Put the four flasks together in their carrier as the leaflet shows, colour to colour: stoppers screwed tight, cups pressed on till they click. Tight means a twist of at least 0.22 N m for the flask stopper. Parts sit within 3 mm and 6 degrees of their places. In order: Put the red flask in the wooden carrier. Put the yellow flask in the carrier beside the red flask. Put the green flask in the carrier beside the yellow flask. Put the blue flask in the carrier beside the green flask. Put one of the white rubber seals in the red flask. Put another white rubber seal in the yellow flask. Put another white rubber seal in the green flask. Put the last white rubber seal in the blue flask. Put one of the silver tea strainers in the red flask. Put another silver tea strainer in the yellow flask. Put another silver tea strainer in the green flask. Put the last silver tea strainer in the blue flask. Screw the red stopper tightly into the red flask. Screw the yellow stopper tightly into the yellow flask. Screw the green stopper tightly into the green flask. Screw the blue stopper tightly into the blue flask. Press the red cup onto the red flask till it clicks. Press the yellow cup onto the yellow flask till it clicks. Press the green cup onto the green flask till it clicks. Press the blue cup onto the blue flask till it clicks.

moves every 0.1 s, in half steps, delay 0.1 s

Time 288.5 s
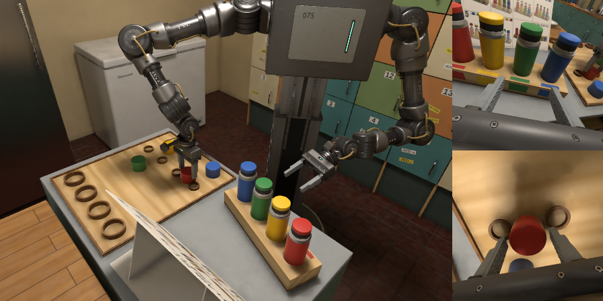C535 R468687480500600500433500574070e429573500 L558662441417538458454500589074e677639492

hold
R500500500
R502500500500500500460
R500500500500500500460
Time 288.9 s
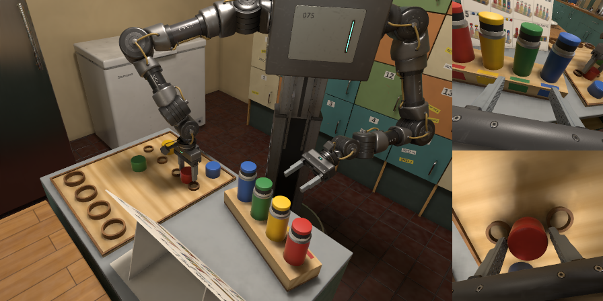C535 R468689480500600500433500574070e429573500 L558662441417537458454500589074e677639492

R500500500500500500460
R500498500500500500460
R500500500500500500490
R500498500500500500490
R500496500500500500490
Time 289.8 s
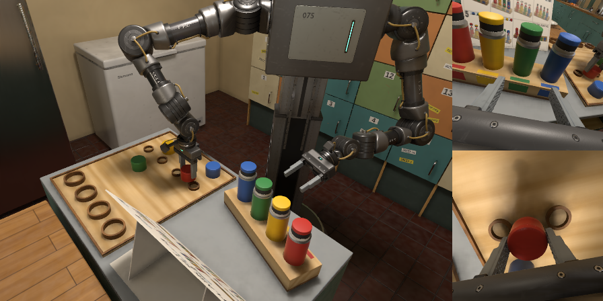C535 R468684480500600500433500574059e428569502 L558662441417537458454500589074e677639492

R502458502
hold
hold
hold
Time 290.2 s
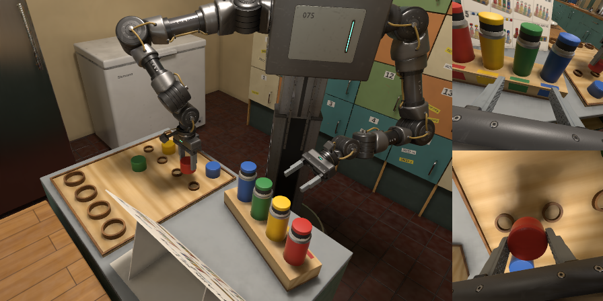C535 R468677480500600500433500574059e427567504 L558662441417537458454500589074e677639492

hold
R507490488
R517480471
R532466449
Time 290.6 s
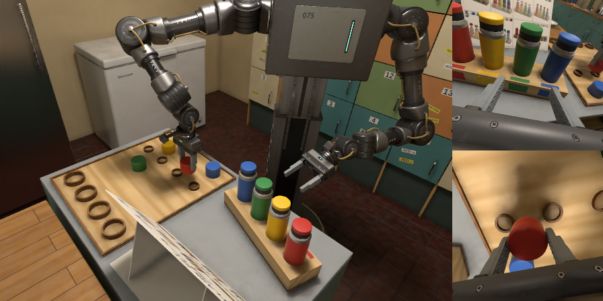C535 R469676479500600500433500574059e427566502 L558662442417537458454500589074e677639492

R541458434
R549450422
R552446416
R556444412e540472408
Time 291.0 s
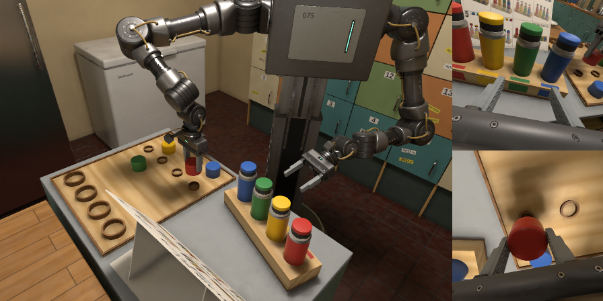C535 R477667466500600500433500574059e432564488 L558662441417537458454500589074e677639492

R558446411e546468408
R558448413
R560450413
R562452413
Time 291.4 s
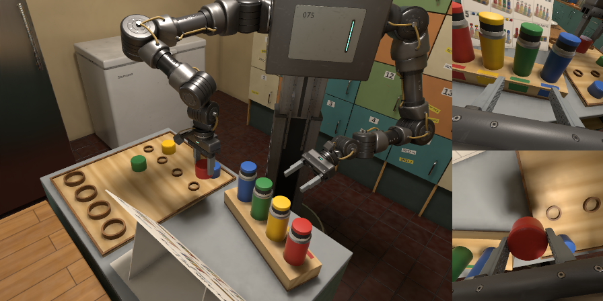C535 R488657448500600500433500574059e442558471 L558662441417537458454500589074e677639492

R564452411
R566454413
R568456413
R570458413e573468433
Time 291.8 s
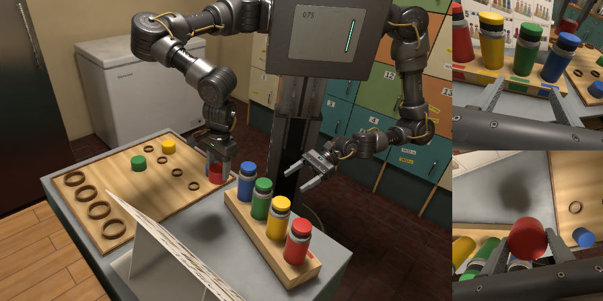C535 R500648431500600500433500574059e454553457 L558662441417537458454500589074e677639492

R570460415e581456436
R572462415e590452440
R574466417e592464446
R579472419e598480450
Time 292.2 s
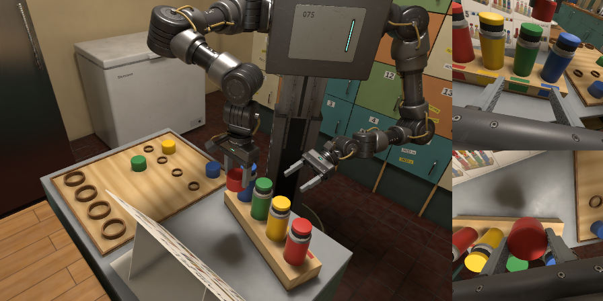C535 R514641415500600500433500574059e471546445 L558662441417537458454500589074e677639492

R583476418
R587486422
R591494426
R591498430
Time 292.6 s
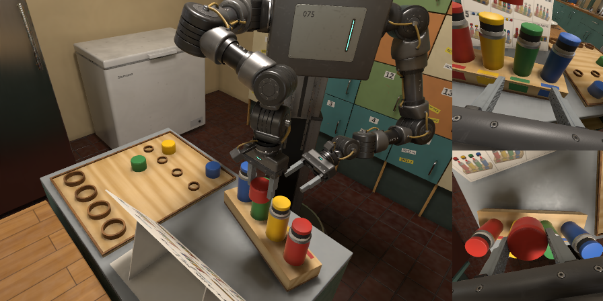C535 R530637399500600501433500574059e492545437 L558662441417537458454500589074e677638492

R591504434
R580510443
R566514453
R545518468
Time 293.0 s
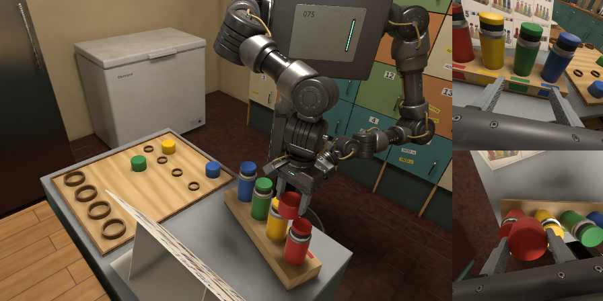C535 R547638387500600501433500574059e515548433 L559662441417537458454500589074e677638492

R527520483498498500500
R512512491
hold
R500500500
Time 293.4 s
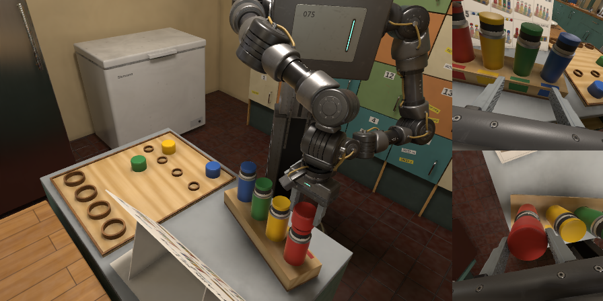C535 R552641383500600500432500573059e522551433 L558662441417537458454500589074e677638492

hold
hold
R498502500
R498506500
R498512500
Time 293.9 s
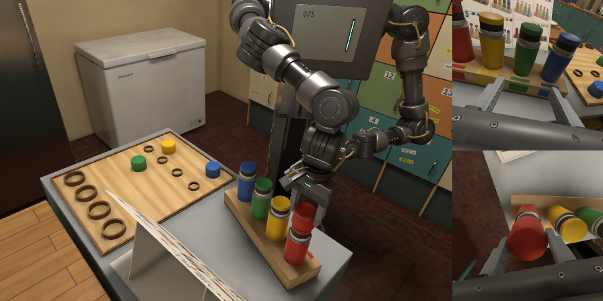C535 R552641383500600500432500573059e521551433 L558662441417537458454500589074e677638492

R500518500
R500526500
R500532500
R500534502
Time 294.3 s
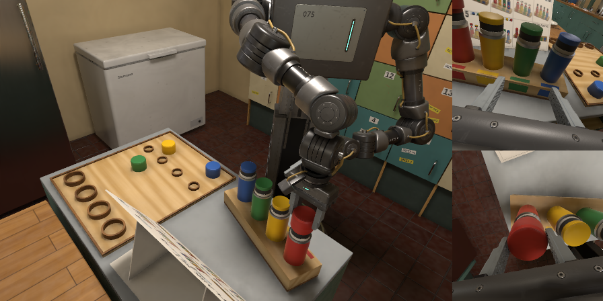C535 R552644383500600500432500574059e522553433 L558662441417537458454500589074e677638492

R500530500
R500524500
R500522500
R500520500500502500500
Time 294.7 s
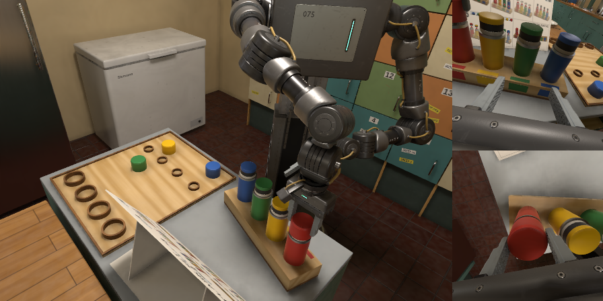C535 R552651384500600500432500573059e524558433 L558662441417537458454500589074e677638492

R500520500
hold
hold
R500510500
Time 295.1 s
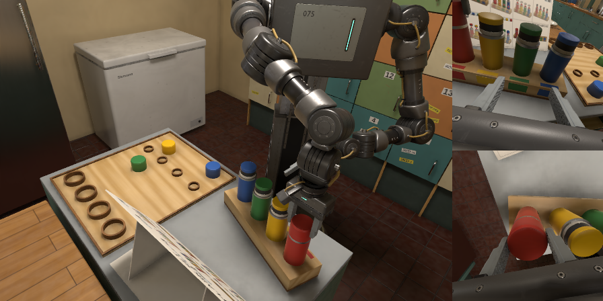C535 R552651383500600499433500574059e525559434 L559662442417537458454500589074e677638492

R500500500
R500490500
R500482500
R500482502
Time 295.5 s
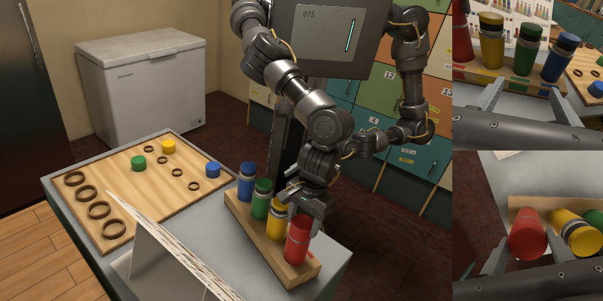C535 R552651383500600500433500574059e524558433 L558662441417538458454500589074e677638492

R500488502
hold
L500500500
hold
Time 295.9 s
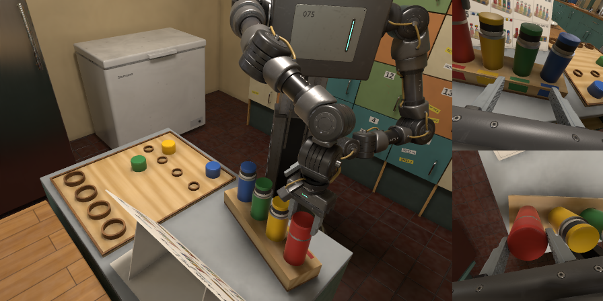C535 R552649383500600500433500574059e523557433 L558662441417537458454500589074e677638492

R500502500
R500506502
R500510502
R500510500
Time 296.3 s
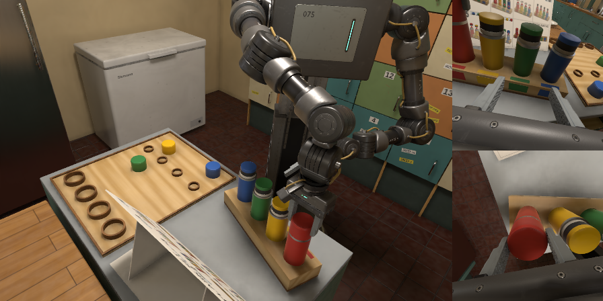C535 R552650383500600500433500574059e524557433 L558662441417537458454500589074e677638492

R500508500500500500514
R500502500500500500511
hold
hold
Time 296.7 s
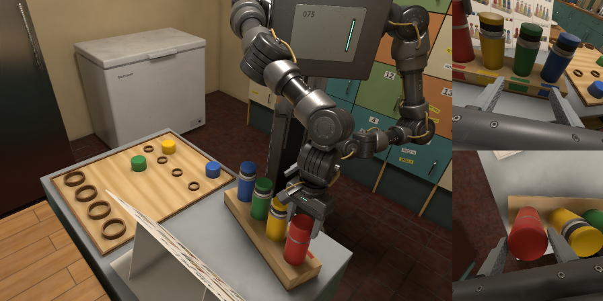C535 R552651383500600500433500574073e524559434 L558662441417537458454500589074e677638492

R500492500
R500474500
R494460506
R487454515
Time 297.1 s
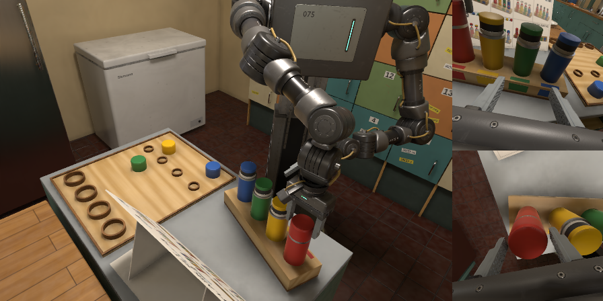C535 R552648383500600500433500574070e522556433 L558662441417537458454500589074e677638492

R469460533
R448466554e394462505
R431476573e372462511
R422484583e373476521
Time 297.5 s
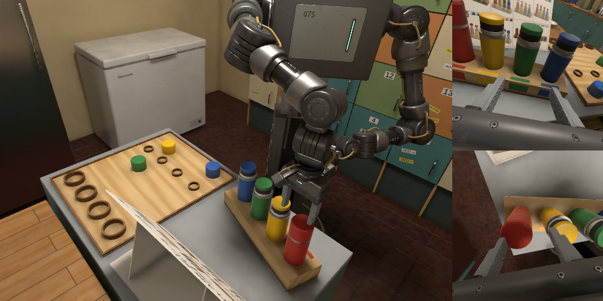C535 R545641391500600499433500574070e504548434 L559662441417537458454500589074e677638492

R418492590e375486529
R418498592
R420504592
R422510591
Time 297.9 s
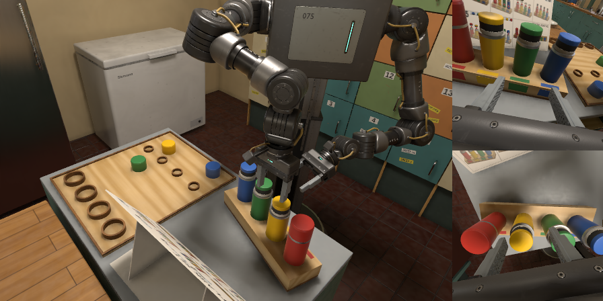C535 R530639408500600499433501574070e481547440 L558662441417538458454500589074e677639492

R422518591
R422522591
R422526589
R426528589e418516558
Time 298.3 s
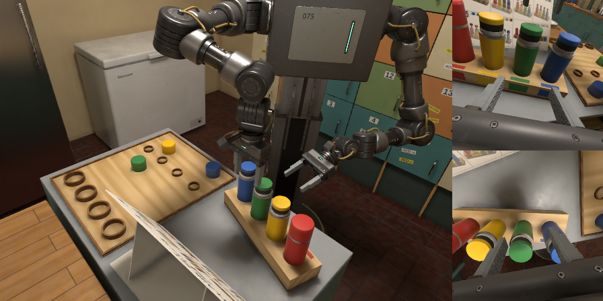C535 R514643425500600499433501574070e463549450 L558662441417537458454500589074e677639492

R426532589e422516559
R428534589
R428536589
R430536591
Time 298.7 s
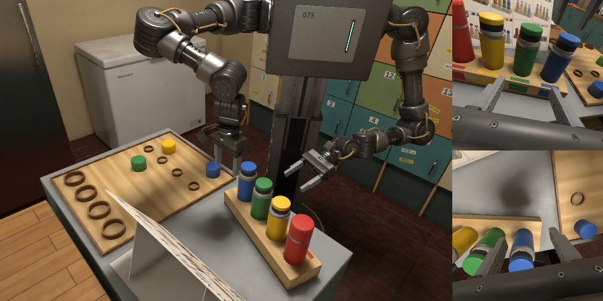C535 R500649442500600499433500574070e448553463 L558662441417537458454500589074e677639492

R428536591
R430536591
R430534591
R432534591
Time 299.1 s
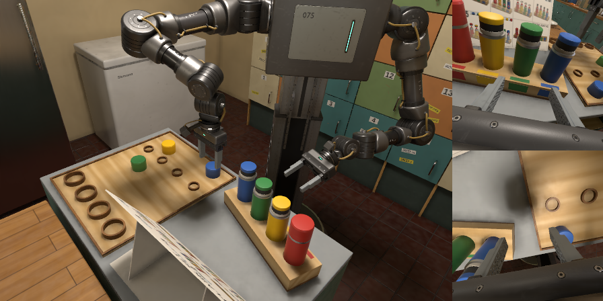C535 R486656460500600500433500574070e435558482 L558662441417537458454500589074e677639492

R432532593
R434530593e455504618
R434530595
R434530595
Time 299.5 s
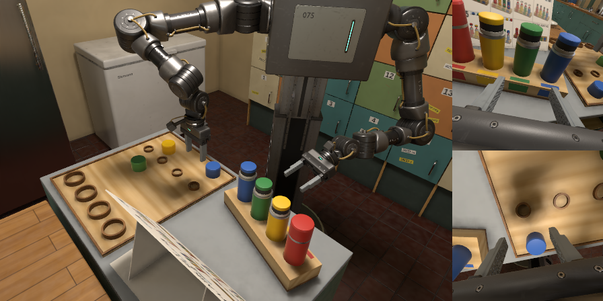C535 R473662478500600500433500574070e426560505 L558662441417537458454500589074e677638492

R434528597
R436526597
R438524597
R438524599
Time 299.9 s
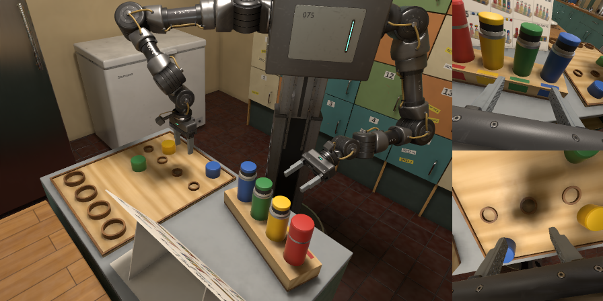C535 R461668497500600500433500574070e423558530 L558662441417537458454500589074e677638492

R438526599
R438526597
R444526588e508470556
R453526576e505474528 Le502500494
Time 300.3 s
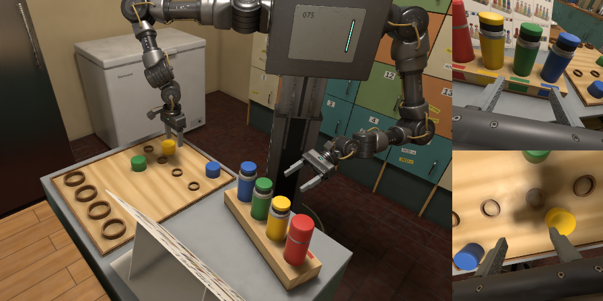C535 R449673516500600500433500574070e424553547 L558662441417537458454500589074e677638492

R466526557e500484506
R478524539e500500498
R489516518e498502492
hold
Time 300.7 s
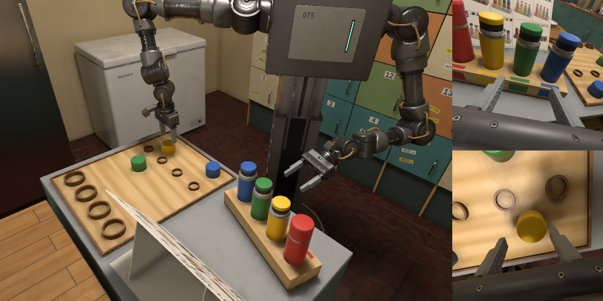C535 R442678526500600500433500574070e424551547 L558662441417537458454500589074e677638491

hold
R500500500
hold
R500502500
R500514500
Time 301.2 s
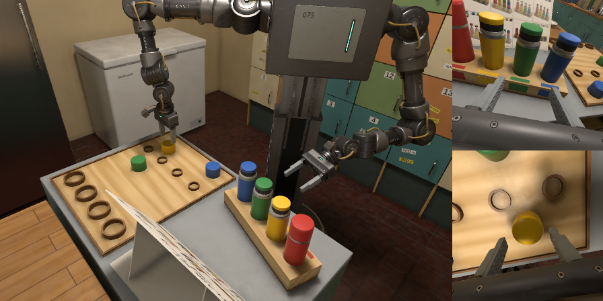C535 R442678527500600500433500574070e424551546 L558662441417537458454500589074e677638491

R500526500
R500538500
R500540498
R500536498
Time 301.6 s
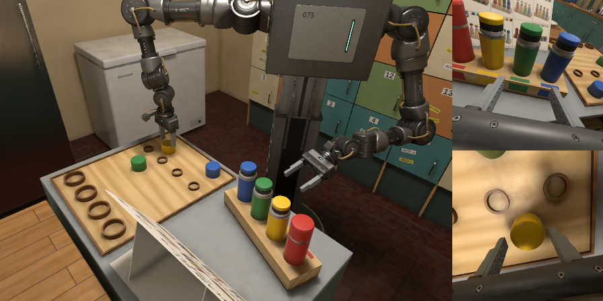C535 R442685527500600500433500574070e423556540 L558662441417537458454500589074e677638491

R500528500
R502516500
hold
hold
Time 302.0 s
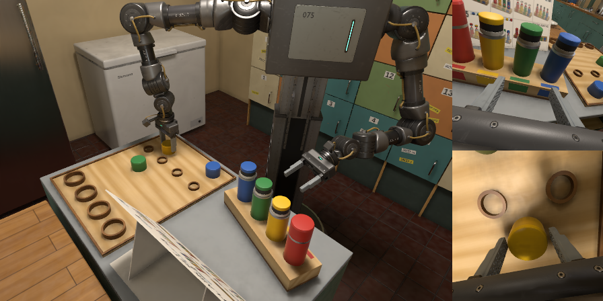C535 R442689527500600500433500574070e423559537 L558662441417537458454500589074e677638491

R500500500500500500460
R500500500500500500460
R500500500500500500460
R500500500500500500460
R500500500500500500490
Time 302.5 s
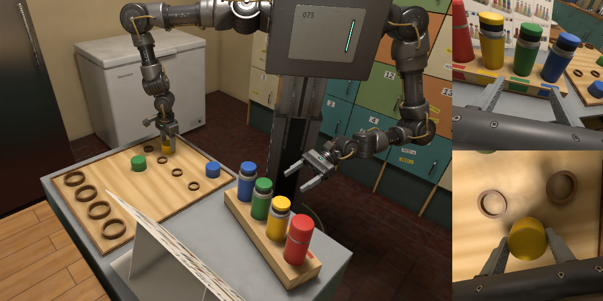C535 R442689527500600500433500574059e423559537 L558662441417537458454500589074e677638491

R500500500500500500490
R500496500500500500490
R500478500
R500458500
R500440502e504452544 Le500502500
R502438500
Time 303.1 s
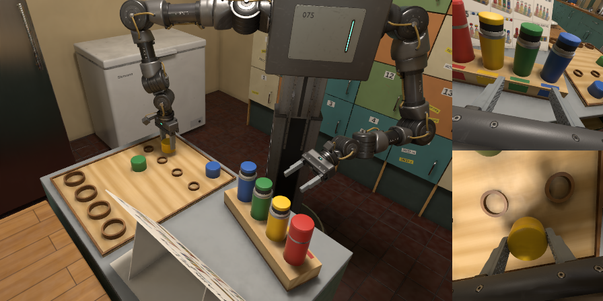C535 R442684527500600500433500574059e424554542 L558662441417537458454500589074e677638491

R500456502
R500482498
hold
hold
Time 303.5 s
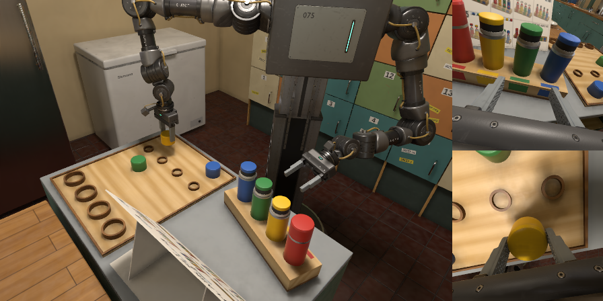C535 R442677527500600500433500574059e424549546 L559662441417537458454500589074e677638491

hold
R509494486
R519488467
R531482441
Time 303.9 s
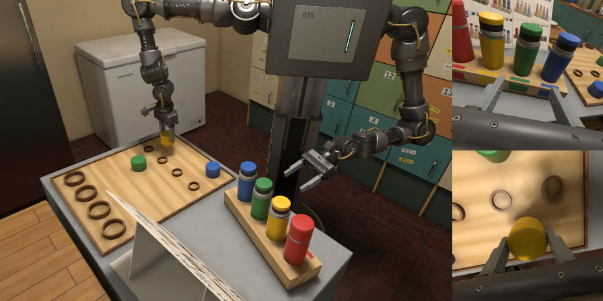C535 R443676525500600500433500574059e424550545 L558662442417537458454500589074e677638491

R541476422
R548470406
R552468400
R556466398
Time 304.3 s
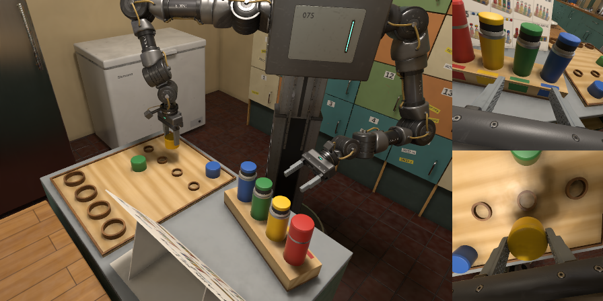C535 R451671510500600500433500574059e423554539 L558662441417537458454500589074e677638491

R558466397
R558464397
R558464399
R560462399e513530387
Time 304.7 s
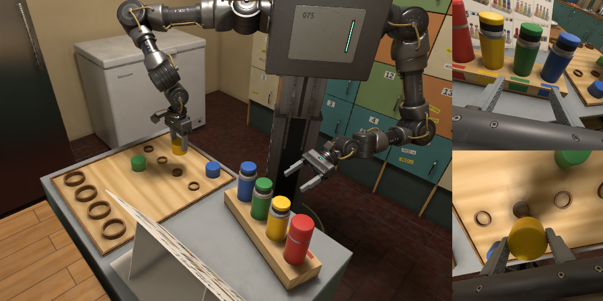C535 R460665492500600500433500574059e423560527 L558662441417537458454500589074e677638491

R562460403
R564458403
R566458407e535502376
R566458407e542476370
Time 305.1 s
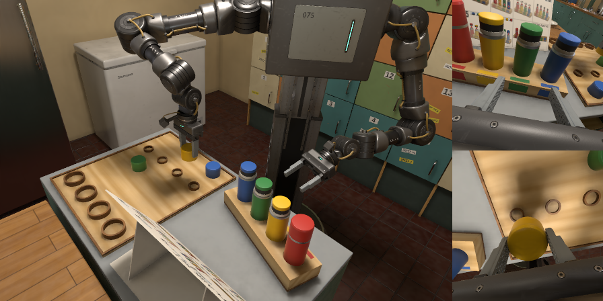C535 R474657471500600500433500574059e428565499 L558662441417537458454500589074e677638491

R568458409e548450370
R570456409e559438373
R572456413e565432383
R574456415e570444395
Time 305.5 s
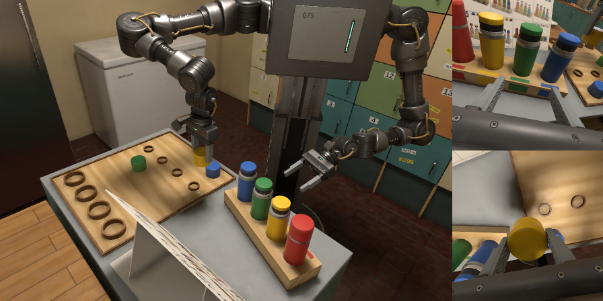C535 R487648453500600500433500574059e439555475 L558662441417537458454500589074e677639491

R578456417e574454407 Le500496502
R583460418e580450412
R585466420e583454420
R587472420
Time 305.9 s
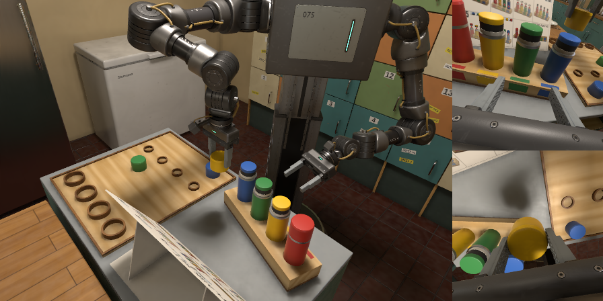C535 R502641437500600500433500574059e454545457 L558662441417537458454500589074e677638491

R591478422
R593486424
R593492424
R593500426
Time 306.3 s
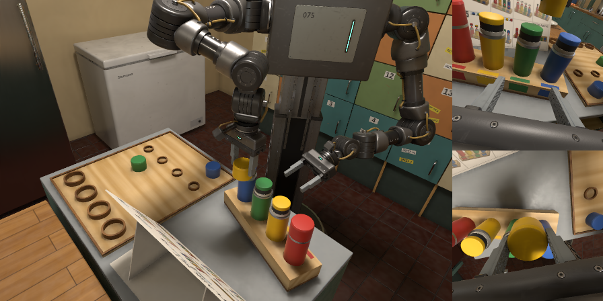C535 R520637422500600500433500574059e472543445 L558662441417537458454500589074e677638491

R591504426
R581510436e595506464
R568516447 Le500500498
R548518464
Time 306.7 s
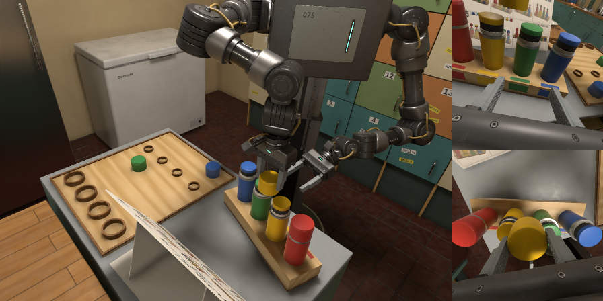C535 R536638408500600500433499574059e491545437 L559662441417537458454500589074e677639491

R529516477
R512514491
R502506496
hold
